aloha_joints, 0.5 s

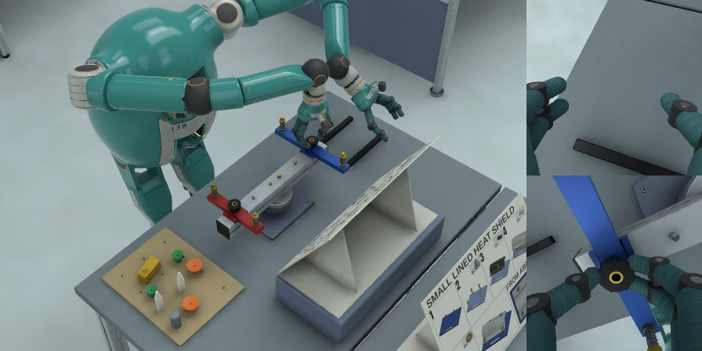R joints 117 1 -78 44 -77 91 -6, 465 181 156, 0 0 -100, -29 -96 0, 23, tips 0 -20 145, 12 20 146, -12 20 146. L joints 67 92 -69 119 -142 59 -4, 541 429 101, 70 26 -67, 35 -94 -1, 90, tips 0 54 146, 12 -53 147, -12 -53 146. Torso joints 470. Base. Camera 1474 -882 1560, -52 45 -73, 68 74 -3
[1.175, 1.611, -1.208, 2.071, -2.487, 1.026, -0.062, 0.71, 0.000, 0.054, 0.146, 0.012, -0.053, 0.147, -0.012, -0.053, 0.146, 2.046, 0.023, -1.359, 0.768, -1.351, 1.589, -0.107, 0.19, 0.000, -0.020, 0.145, 0.012, 0.020, 0.146, -0.012, 0.020, 0.146, 0.470, 0.000, 0.000, 0.000]

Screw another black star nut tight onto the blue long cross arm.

[1.174, 1.611, -1.208, 2.071, -2.487, 1.025, -0.061, 0.71, 0.000, 0.054, 0.146, 0.012, -0.053, 0.147, -0.012, -0.053, 0.147, 2.065, 0.028, -1.407, 0.770, -1.301, 1.566, 0.930, 0.07, 0.000, 0.015, 0.123, 0.012, -0.009, 0.133, -0.012, -0.010, 0.132, 0.470, 0.000, 0.000, 0.000]
